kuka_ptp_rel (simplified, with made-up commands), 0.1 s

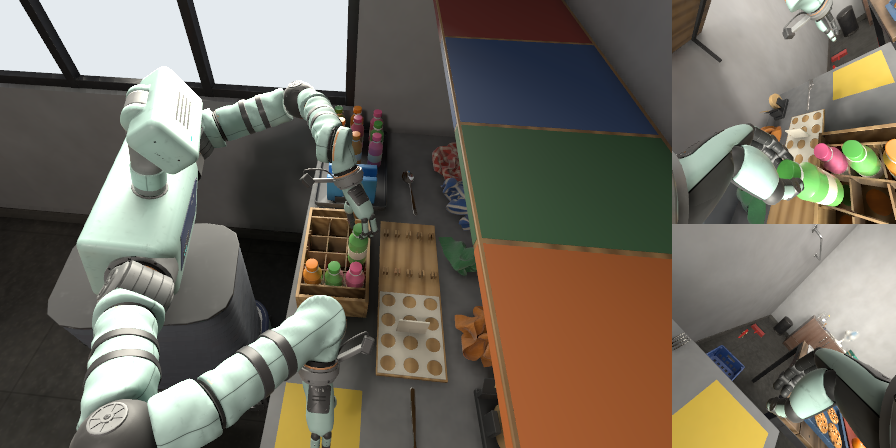R joints 153 94 -137 120 -151 137 -92, 441 -444 941, -2 -13 -99, -14 -98 13, 11, tips 13 27 105, 18 51 105, 3 52 105. L joints 111 43 -63 97 108 -82 52, 538 -54 987, 1 1 -100, -60 80 0, 21, tips 13 -22 104, 18 -55 105, 3 -56 105. Torso joints 124. Base. Camera 449 -569 1645, 5 63 -77, 100 -6 1

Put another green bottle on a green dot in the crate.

R: GRIP(10.6)
L: PTP_REL {A1 -0.30, A2 0.06, A3 -0.16, A4 0.51, A5 -1.08, A6 0.30, A7 0.15}
L: GRIP(6.5)
